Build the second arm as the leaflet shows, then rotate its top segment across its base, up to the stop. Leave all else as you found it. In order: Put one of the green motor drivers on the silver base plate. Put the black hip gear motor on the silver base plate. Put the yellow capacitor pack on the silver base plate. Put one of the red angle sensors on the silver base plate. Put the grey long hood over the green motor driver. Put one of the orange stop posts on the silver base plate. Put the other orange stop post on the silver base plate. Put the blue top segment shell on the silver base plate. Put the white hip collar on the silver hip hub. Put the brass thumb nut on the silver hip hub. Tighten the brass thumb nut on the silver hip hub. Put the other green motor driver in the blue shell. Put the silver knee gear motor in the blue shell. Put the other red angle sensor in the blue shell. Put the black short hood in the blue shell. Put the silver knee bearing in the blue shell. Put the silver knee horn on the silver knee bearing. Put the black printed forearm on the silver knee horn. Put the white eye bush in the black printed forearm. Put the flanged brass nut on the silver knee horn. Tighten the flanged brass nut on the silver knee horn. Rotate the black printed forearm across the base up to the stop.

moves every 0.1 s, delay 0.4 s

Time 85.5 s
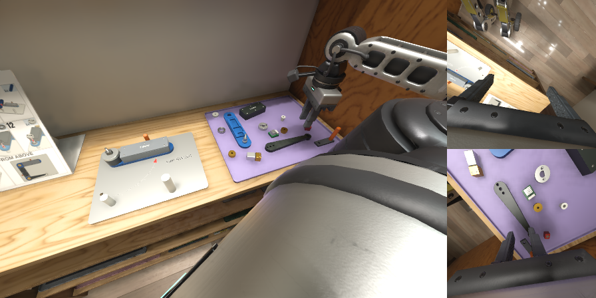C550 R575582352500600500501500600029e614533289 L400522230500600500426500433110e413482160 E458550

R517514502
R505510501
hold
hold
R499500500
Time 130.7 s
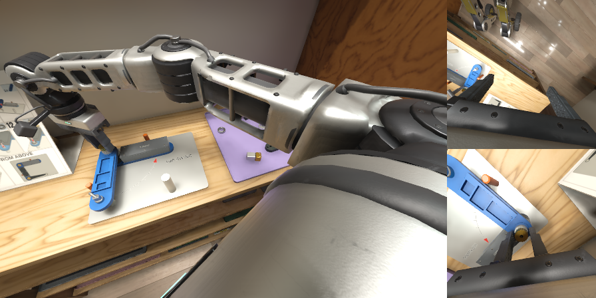C550 R413588328500600500400500507032e485529321 L400522230500600500426500433110e413482160 E458550

R500500499500446500500
R500500500500449500500
R500500500500468500500
R499500500500488500500
hold
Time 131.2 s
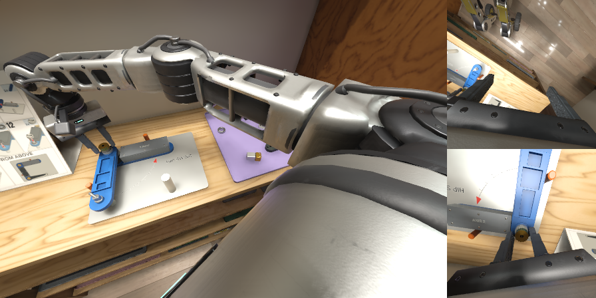C550 R413588328500600500440500420032e484529321 L400522230500600500426500433110e413482160 E458550

R500500500
hold
R500500500500501500467
hold
hold
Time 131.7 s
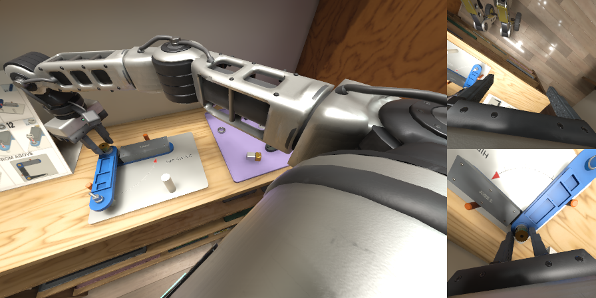C550 R413588328500600500475500403032e484529321 L400522230500600500426500433110e413482160 E458550

hold
R500500500500512500500
R500500500500533500500
R500500500500548500500
R500500500500553500500
R500500500500554500500
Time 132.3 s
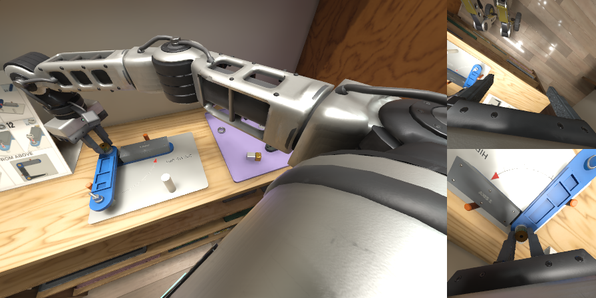C550 R413588328500600500468500405024e484529321 L400522230500600500426500433110e413482160 E458550

R500500500500555500500
R500500500500555500500
R500500500500554500500
R500500500500554500500
R500500500500554500500
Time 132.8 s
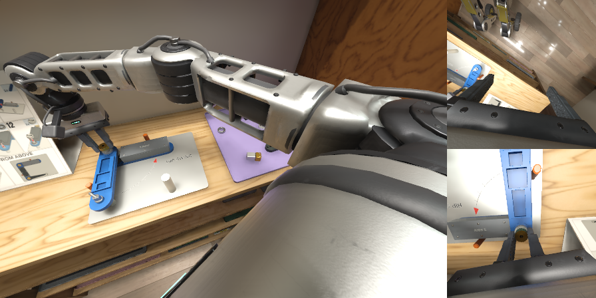C550 R413588328500600500404500471024e484529321 L400522230500600500426500433110e413482160 E458550

R500500500500554500500
R500500500501554500500
R500500500501554500500
R500500500500554500500
R500500500500555501500
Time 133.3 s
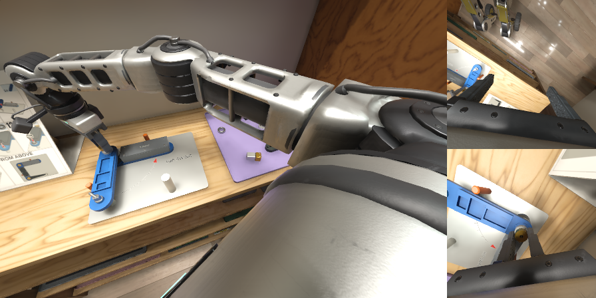C550 R413588328500600500424501565024e484529321 L400522230500600500426500433110e413482160 E458550

R500500500501555500500
R500499500500554500500
R500499500500554500500
R500499500500554500500
R500499500500554500500e499496500
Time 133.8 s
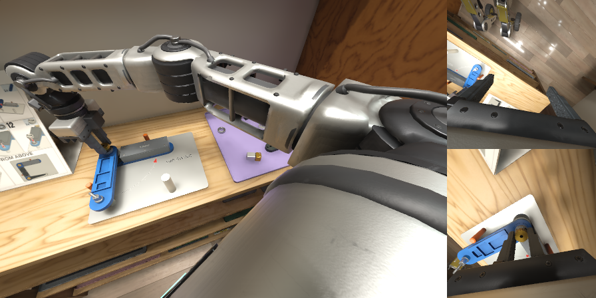C550 R413588328500600500515500599024e484529321 L400522230500600500426500433110e413482160 E458550

R500499500500554500500
R500499500500555500500
R500499501500555500500
R500499501501554500500
R500499501501554500500
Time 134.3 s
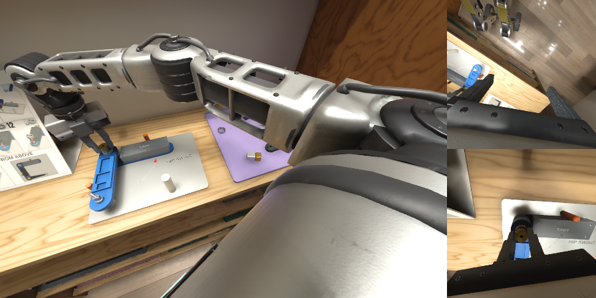C550 R413588328500600499586500550024e484528321 L400522230500600500426500433110e413482160 E458550

R500499500500554500500
R500499500500543500500
R500499500500521500500
hold
hold
